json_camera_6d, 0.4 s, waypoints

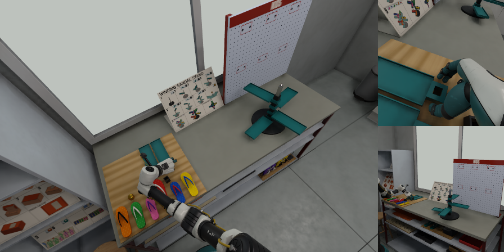R -134 231 1097, -9 26 96, 87 -44 20, 55, tips 15 12 124, 24 82 126, 7 82 126, -10 41 65, -22 39 60. Base. Camera 1025, -12 -60 -79
{"arm": {"position": [-0.134, 0.231, 1.097], "rotation": [-0.477, -0.858, 0.191, 0.875, -0.441, 0.201], "gripper": 0.055, "thumb": [0.015, 0.012, 0.124], "index": [0.024, 0.082, 0.126], "middle": [0.007, 0.082, 0.126], "ring": [-0.010, 0.041, 0.065], "little": [-0.022, 0.039, 0.060]}, "base": [0.000, 0.000, 0.000]}

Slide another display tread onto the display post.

{"arm": {"position": [-0.134, 0.235, 1.106], "rotation": [-0.477, -0.858, 0.190, 0.874, -0.441, 0.203], "gripper": 0.055, "thumb": [0.015, 0.012, 0.124], "index": [0.024, 0.082, 0.125], "middle": [0.007, 0.082, 0.126], "ring": [-0.010, 0.041, 0.065], "little": [-0.021, 0.039, 0.060]}, "base": [0.000, 0.000, 0.000]}
